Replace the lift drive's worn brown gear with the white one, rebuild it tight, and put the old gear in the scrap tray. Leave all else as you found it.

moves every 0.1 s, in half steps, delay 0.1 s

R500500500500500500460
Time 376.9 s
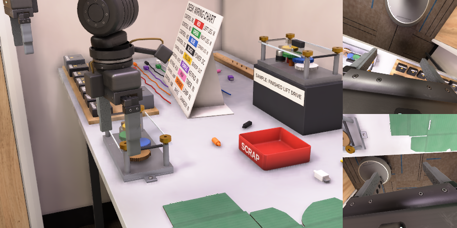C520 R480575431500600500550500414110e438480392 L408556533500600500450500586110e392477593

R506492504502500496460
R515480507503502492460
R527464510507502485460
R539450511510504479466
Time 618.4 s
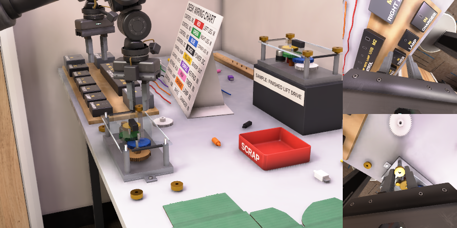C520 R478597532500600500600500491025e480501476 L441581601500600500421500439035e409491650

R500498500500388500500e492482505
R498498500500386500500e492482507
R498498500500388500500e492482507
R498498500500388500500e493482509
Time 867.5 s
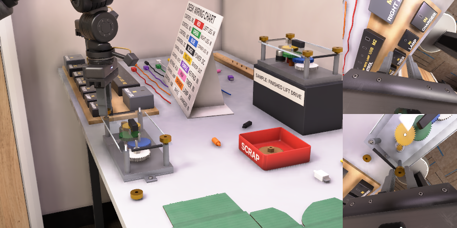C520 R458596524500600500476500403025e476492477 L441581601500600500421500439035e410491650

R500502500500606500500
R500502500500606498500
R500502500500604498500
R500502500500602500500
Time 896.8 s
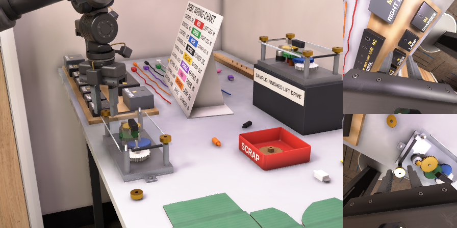C520 R458597525500600501590500457032e481504473 L441581601500600500421500439035e410491650

hold
R498500498498484500500
R498498498498462500500
R498498498500434500500
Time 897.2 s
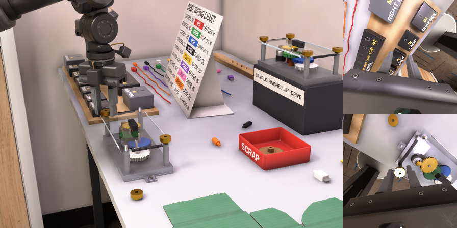C520 R458597524500600500595500469034e481504474 L441581601500600500421500439035e410491650

R498498500500408500500
R498500500500392500500e498494502
R500500500500388500503e498492502
R500500498500386500500e498494500
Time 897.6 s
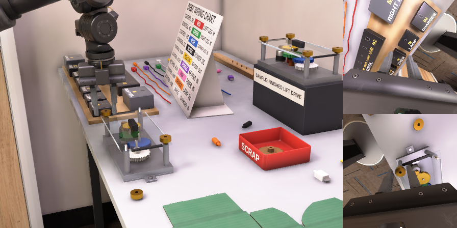C520 R458597524500600500592500538037e481503474 L441581601500600500421500439035e410491650

R500500498500386500495e498496500
R500500498500388500500e498496500
R500500500500388500500e498496500
R500500500500386500500e498496502
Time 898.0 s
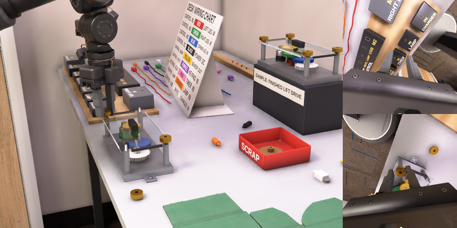C520 R458597524500600500545500589032e480502474 L441581601500600500421500439035e410491650

R500500502500388500500e500496502
R500498502500386500500e500496502
R500500500500386500500e498498500
R500500500500388500500e498496500
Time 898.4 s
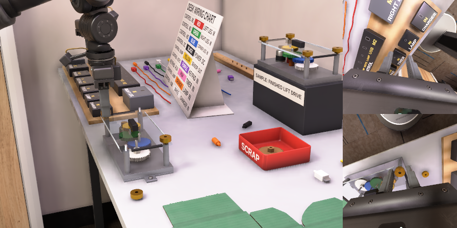C520 R458597524500600500457500591032e480501474 L441581601500600500421500439035e410491650

R500498500500388500500e498496500
R500498500500388500500e500494500
R500500498500386500500e500496498
R500500498500386500500e500496498
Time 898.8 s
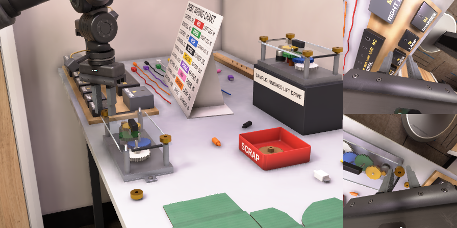C520 R458597524500600500409500542032e480501474 L441581601500600500421500439035e409491650

R498500500500388500500e498496500
R498500500500388500500e498496500
R500500500500388500500e500496500
R500500500500386502500e500496500
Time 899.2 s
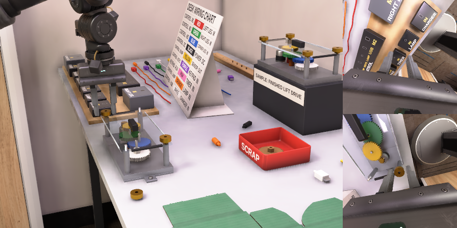C520 R457597524500600500407500463032e479500475 L441581601500600500421500439035e409491650

R500500500500386502500
R500500500500388500500
R500498500500388500500
R500500500500402500500
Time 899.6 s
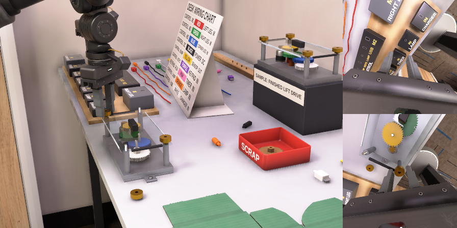C520 R458597524500600500462500407032e479500474 L441581601500600500421500439035e410491650

R500500500500422500500e498494502
R500500500500452500500
R498500500500478500500
R498500500
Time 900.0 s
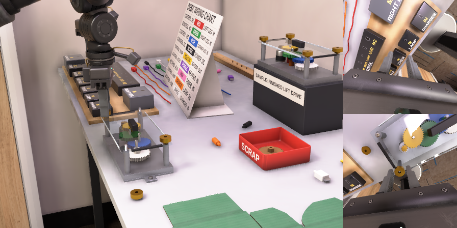C520 R458597524500600500509500400032e479499475 L441581601500600500421500439035e410491650

R500500500500500500496
hold
R500500498500502500496
R500500498500500500496
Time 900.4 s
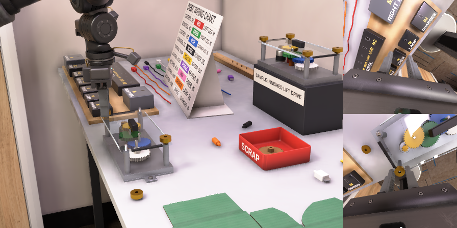C520 R458597524500600500510500400027e479499475 L441581601500600500421500439035e410491650

hold
R500500498500500500496
hold
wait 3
R500500498500514500500
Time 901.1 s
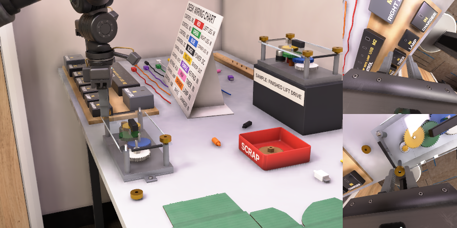C520 R458597524500600500510500400025e479499475 L441581601500600500421500439035e410491650

R500500498500528500500
R500500498500546500500
R500500498500560500500
R500500498500566500500
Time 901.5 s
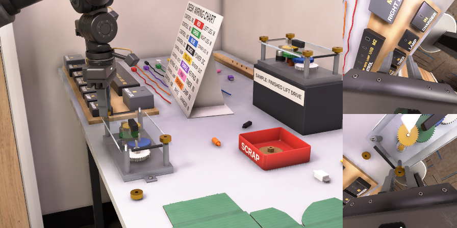C520 R458597524500600500486500401025e479499475 L441581601500600500421500439035e410491650

R500500498500568500500e498498500
R500498498500568500500
R500498498500566500500
R500500498500568500500
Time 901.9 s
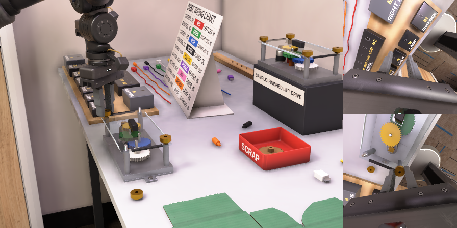C520 R458597525500600500438500422025e480500474 L441581601500600500421500439035e409491650

R500500498500568500500
R500500498500568500500
R500500496498568500500
R500500496498568500500e498496502
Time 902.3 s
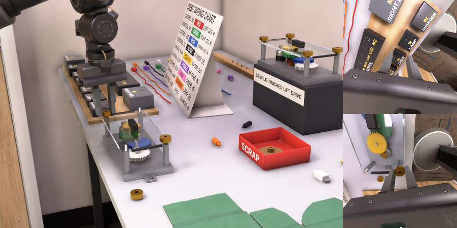C520 R458597525500600501411500454025e480501474 L441581601500600500421500439035e409491650

R500500496500568500500e498496502
R500500496500566500500
R500500496500568500500
R498500496498568500500
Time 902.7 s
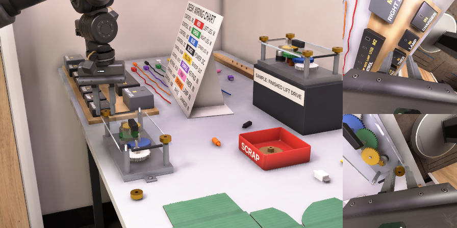C520 R458597525500600501400500499025e480500474 L441581601500600500421500439035e410491650

R498500496498568500500
R498500496498568500500
R498500496500566500500e498498500
R498500496500566500500
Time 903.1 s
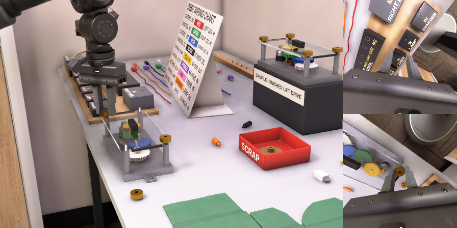C520 R458597525500600500411500546025e480501474 L441581601500600500421500439035e410491650

R496500496498566502500
R496500496498568502500
R496500496500568500500
R496500498500568500500
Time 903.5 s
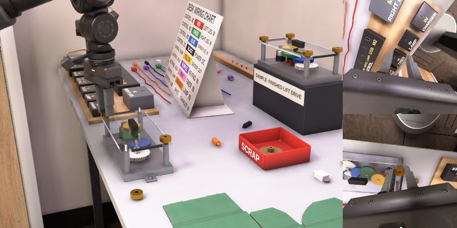C520 R458597525500600500442500581025e480502474 L441581601500600500421500439035e410491650

R496500498500568502500e500498502
R496500498500568502500e500498500
R496500498500568502500
R496500498500568502500
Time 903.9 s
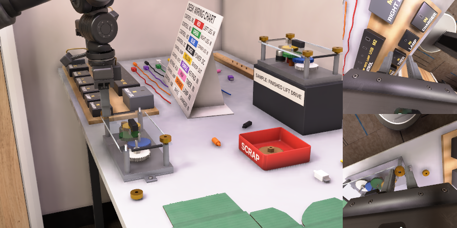C520 R458597524501600500491500600025e480502474 L441581601500600500421500439035e410491650

R496500500500568500500
R496500500500566500500
R496500500500566502500
R496500500500568502500e500500500
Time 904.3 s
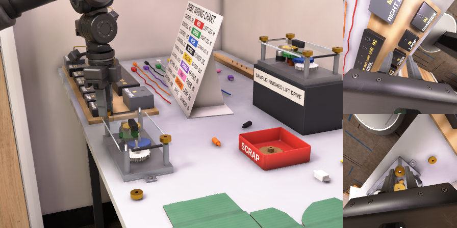C520 R458597524501600500532500595025e481503474 L441581601500600500421500439035e410491650

R496500500500568502500e498498500
R496500500500568500500
R496500500500568500500
R496500500500568502500
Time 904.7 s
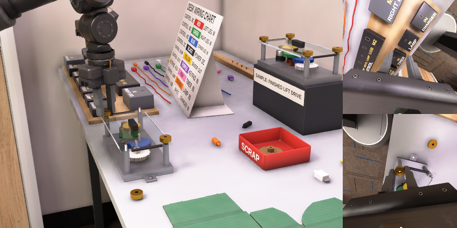C520 R458597524501600500572500570025e480503474 L441581601500600500421500439035e410491650

R496500500500568502500
R498500500500568502500
R498500500500568500500e500500500
R498500500500568500500e500498500
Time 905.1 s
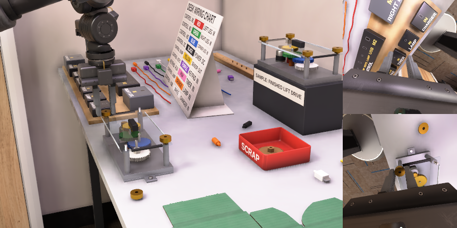C520 R458597524500600500596500529025e481504474 L441581601500600500421500439035e409491650

R500500500500500500500
hold
hold
hold
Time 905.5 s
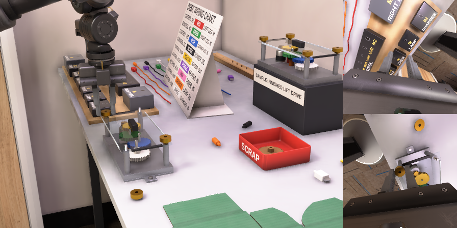C520 R458597524500600500597500523025e481504474 L441581601500600500421500439035e409491650

hold
R500500500500500500492
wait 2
R500500500500506500500
R500500500500514500500
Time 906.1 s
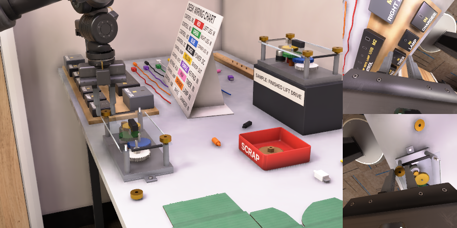C520 R458597524500600500597500523025e481504474 L441581601500600500421500439035e409491650

R500500500500518500500
R500500500500520500500
R500500500500520500500
R500500500500518500500
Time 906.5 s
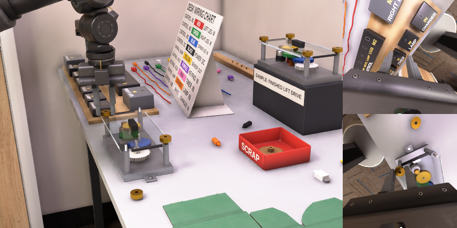C520 R458597524500600500599500511025e481504474 L441581601500600500421500439035e409491650

R500500500500514500500
R500500500500510500500
R500500500500508500500
R500500500500508500500
